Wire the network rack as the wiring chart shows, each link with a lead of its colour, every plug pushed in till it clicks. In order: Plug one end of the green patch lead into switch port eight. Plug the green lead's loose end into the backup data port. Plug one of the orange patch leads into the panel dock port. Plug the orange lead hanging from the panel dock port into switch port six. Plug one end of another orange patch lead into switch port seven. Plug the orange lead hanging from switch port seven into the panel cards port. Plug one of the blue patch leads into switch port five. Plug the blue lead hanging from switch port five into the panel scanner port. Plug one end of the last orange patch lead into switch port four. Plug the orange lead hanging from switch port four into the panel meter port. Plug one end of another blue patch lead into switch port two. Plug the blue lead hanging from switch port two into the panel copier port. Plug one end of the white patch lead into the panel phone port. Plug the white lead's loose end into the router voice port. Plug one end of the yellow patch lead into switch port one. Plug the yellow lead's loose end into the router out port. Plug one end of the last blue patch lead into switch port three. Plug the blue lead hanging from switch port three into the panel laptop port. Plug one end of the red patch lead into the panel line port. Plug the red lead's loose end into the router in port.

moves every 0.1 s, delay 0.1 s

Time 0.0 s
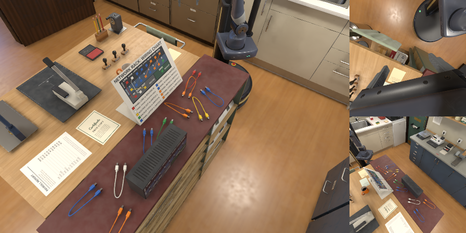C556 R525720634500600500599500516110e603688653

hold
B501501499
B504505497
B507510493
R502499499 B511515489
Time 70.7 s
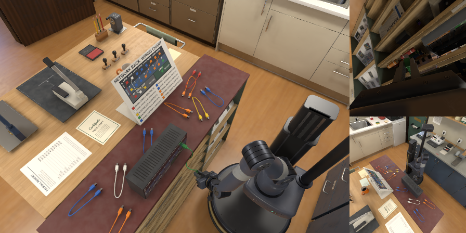C556 R535821378455564563413484454015e582702347

R503488496491510511500
R503487496491510511500
R503487496491510510500
R503487496491510510500
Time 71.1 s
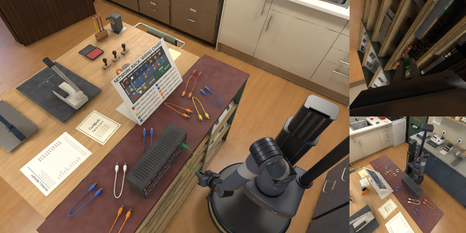C556 R536816376454565561411464471015e589698348

R502488495492510510500
R502488495491510511500
R502488496491510510500
R502487496491509510500
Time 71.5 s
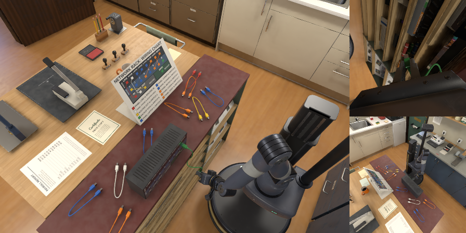C556 R537810374453565559415448490015e595694349

R501487495491509510500
R502487495490510510500
R502487495490510510500
R502487495490510510500
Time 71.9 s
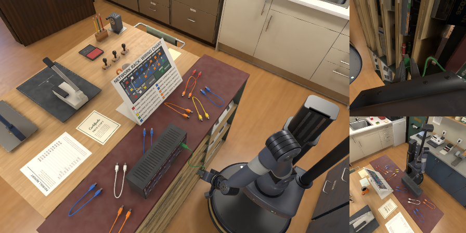C556 R538805372452567557424436510015e603691351

R502487496490510510500
R502487496490510510500
R502488496490509510500
R502488496490509510500
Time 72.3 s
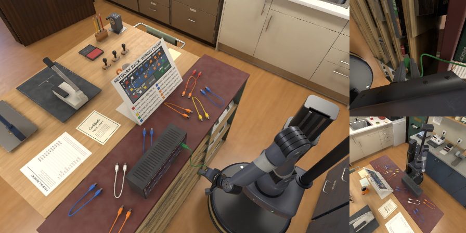C556 R539799370450568554437429531015e610688354

R502488497489510510500
R501488497489510509500
R500489498490509509500
R500493499494506506500
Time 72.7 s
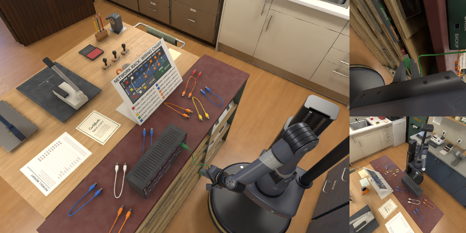C556 R539794368447569550454427551015e617686356

hold
hold
hold
R498495500496504504500
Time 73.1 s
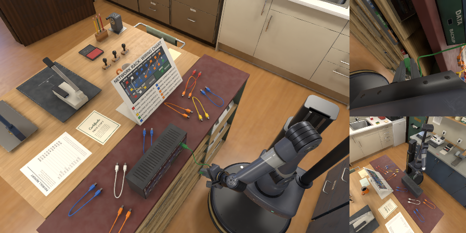C556 R539792368446568550461428557015e619686357

R497490499491509507500
R496488499489511509500
R495489500490511509500
R495489500490510508500
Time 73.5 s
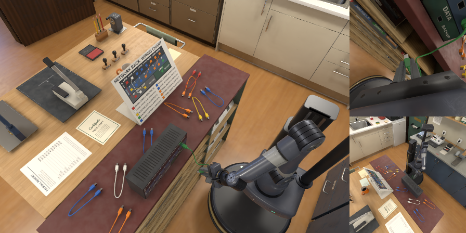C556 R538789367445569548476433570015e622685358

R496489500490510508500
R495489500490510509500
R494489500490510509500
R495489500490510508500
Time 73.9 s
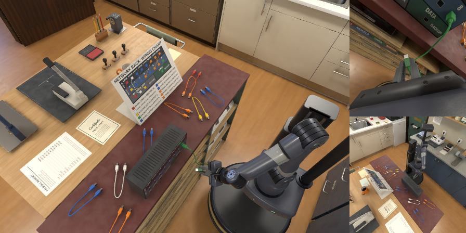C556 R536784367444569546496442582015e626685360

R495489499489510508500
R495488499489511509500
R495488500489511508500
R495487500489511508500
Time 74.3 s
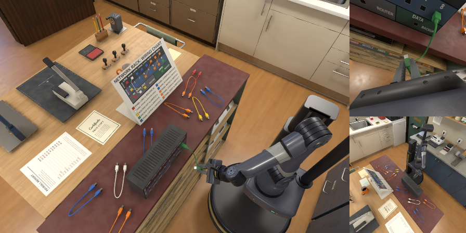C556 R534779367442569543516457589015e629685361

R495486500489511509500
R495488499488511509500
R494489500488511508500
R493492502489511507500
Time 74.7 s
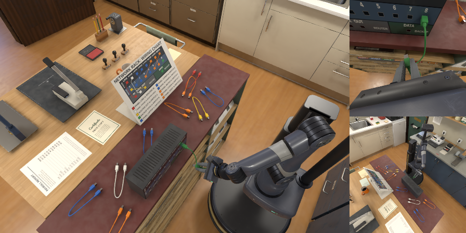C556 R531774367440569541535477591015e632684362

R492494504489512507500
R491497506490511506500
R489499507492510504500
R488501508494508503500
